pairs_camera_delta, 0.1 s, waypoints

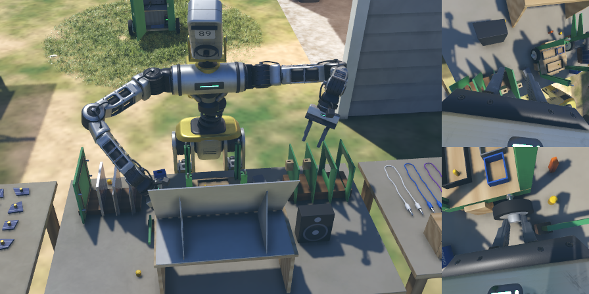R -189 236 1810, 57 62 54, 9 60 -79, 24. L 326 -22 1689, -32 89 33, -91 -39 17, 45. Base. Camera 1334, 0 -80 -61

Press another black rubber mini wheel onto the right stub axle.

R: position x=+2 y=+0 z=+0 rotation rx=-0.7 ry=+0.0 rz=+0.0 grip=-11 | L: position x=+0 y=+1 z=-1 rotation rx=+0.2 ry=+0.0 rz=+0.0 | base forward=+0 left=+0 turn_left=+0.0
